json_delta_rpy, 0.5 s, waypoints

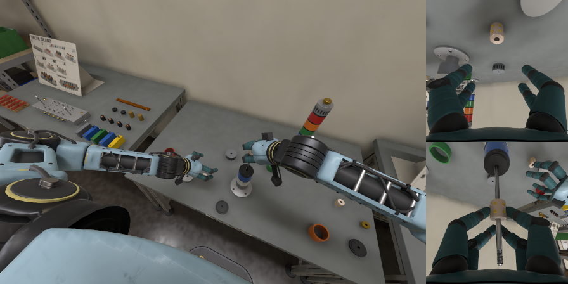R 462 43 281, 49 46 -74, -66 75 2, 19, tips 18 -16 130, 19 20 130, -19 5 131, -19 -5 131. L 434 206 105, 61 -29 -73, 43 90 0, 81, tips 18 48 131, 19 -48 131, -19 -48 131, -19 48 131. Base. Camera 123 32 707, 57 26 -78, 41 -91 0

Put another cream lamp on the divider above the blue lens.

{"right": {"position": {"x": -0.3, "y": -0.5, "z": -41.8}, "grip": 0.04, "thumb": {"thumb_x": 0.0, "thumb_y": 11.5, "thumb_z": -4.6}, "index": {"index_x": 0.0, "index_y": -20.3, "index_z": -8.4}, "middle": {"middle_x": 0.0, "middle_y": -19.9, "middle_z": -10.9}, "ring": {"ring_x": 0.0, "ring_y": 19.8, "ring_z": -10.9}}, "left": {"position": {"x": -0.1, "y": -0.6, "z": 0.1}, "rotation": {"roll": -0.2, "pitch": -0.4, "yaw": -0.8}, "thumb": {"thumb_x": 0.0, "thumb_y": -0.2, "thumb_z": 0.0}, "index": {"index_x": 0.0, "index_y": 0.0, "index_z": -0.3}, "middle": {"middle_x": 0.0, "middle_y": 0.3, "middle_z": -0.5}, "ring": {"ring_x": 0.0, "ring_y": -0.3, "ring_z": -0.5}}, "base": {"forward": 0.4, "left": 0.5, "turn_left": 0.0}}
